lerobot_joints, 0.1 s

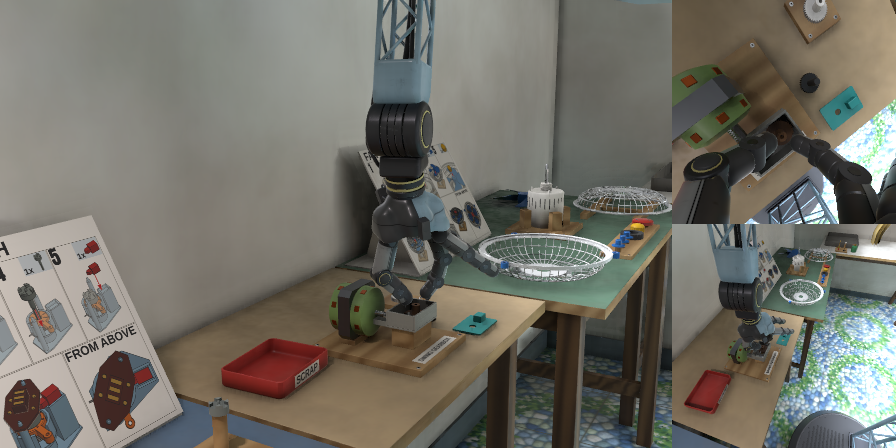R joints 31 72 10 116 -126 27 -132, 510 -229 98, 3 -24 -97, -62 -76 17, 14, tips 0 -20 175, 30 125 157, 0 17 178, -30 125 157. Torso joints 869. Camera -22 808 480, 54 -81 -23, -84 -55 -2
{"j1.pos": 30.5, "j2.pos": 72.1, "j3.pos": 10.3, "j4.pos": 116.2, "j5.pos": -126.0, "j6.pos": 26.8, "j7.pos": -132.2, "grip.pos": 9, "thumb_x.pos": 0.0, "thumb_y.pos": -19.9, "thumb_z.pos": 175.4, "index_x.pos": 30.3, "index_y.pos": 124.6, "index_z.pos": 157.0, "middle_x.pos": 0.0, "middle_y.pos": 17.5, "middle_z.pos": 178.2, "ring_x.pos": -30.3, "ring_y.pos": 125.1, "ring_z.pos": 156.6, "t1.pos": 868.7}

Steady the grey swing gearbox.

{"j1.pos": 30.5, "j2.pos": 72.6, "j3.pos": 10.3, "j4.pos": 115.8, "j5.pos": -126.2, "j6.pos": 26.9, "j7.pos": -132.0, "grip.pos": 10, "thumb_x.pos": 0.0, "thumb_y.pos": -20.3, "thumb_z.pos": 175.6, "index_x.pos": 30.3, "index_y.pos": 125.0, "index_z.pos": 157.2, "middle_x.pos": 0.0, "middle_y.pos": 17.9, "middle_z.pos": 178.3, "ring_x.pos": -30.3, "ring_y.pos": 125.1, "ring_z.pos": 156.8, "t1.pos": 868.7}
